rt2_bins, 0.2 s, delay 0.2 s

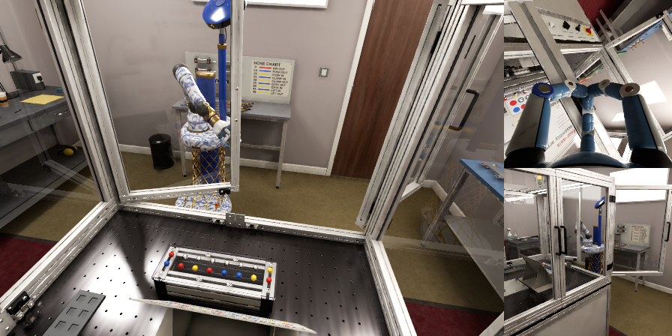R 609 398 1129, 39 77 -50, -17 60 78, 0, tips 0 -8 133, 7 3 134, -7 3 134. Base. Camera 1689 611 1682, -84 -11 -52, -16 99 5

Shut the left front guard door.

0 162 136 128 135 117 108 255 128 128 128 128 128 128 128 128 128 128 128 128
